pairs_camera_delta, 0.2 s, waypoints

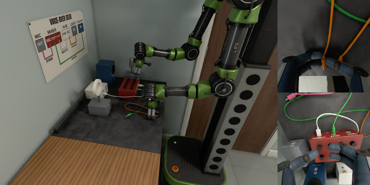R -9 -123 1222, -14 82 56, -21 53 -82, 23, tips 0 -21 129, 12 19 130, -12 20 131. L 90 150 1045, 5 85 52, 29 -51 81, 5, tips 0 12 127, 12 -10 129, -12 -11 130. Base. Camera 688, 2 -84 -54

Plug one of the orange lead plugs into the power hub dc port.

R: position x=+0 y=+1 z=+0 grip=+1 thumb thumb_x=+0 thumb_y=-1 thumb_z=-1 index index_x=+0 index_y=+0 index_z=+0 middle middle_x=+0 middle_y=+0 middle_z=+0 | L: position x=+1 y=-26 z=-18 rotation rx=-0.1 ry=+0.1 rz=-0.2 grip=-5 thumb thumb_x=+0 thumb_y=-5 thumb_z=-2 index index_x=+0 index_y=+3 index_z=-1 middle middle_x=+0 middle_y=+4 middle_z=-2 | base forward=+0 left=+0 turn_left=+0.0
